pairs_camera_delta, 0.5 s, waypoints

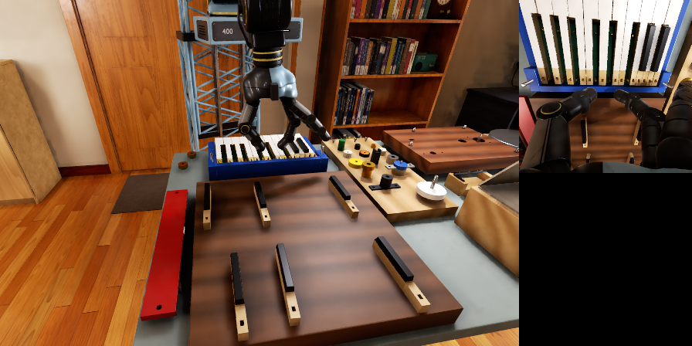R 28 -74 656, 6 84 53, 98 -14 11, 29, tips 0 -27 175, 30 122 160, 0 25 178, -30 124 157. Camera 337, 1 -86 -51

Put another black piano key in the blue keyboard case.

position x=+125 y=+54 z=-84 rotation rx=-0.4 ry=+0.7 rz=-1.2 grip=-1 thumb thumb_x=+0 thumb_y=+0 thumb_z=+0 index index_x=+0 index_y=+4 index_z=-3 middle middle_x=+0 middle_y=+1 middle_z=-1 ring ring_x=+0 ring_y=+0 ring_z=+0
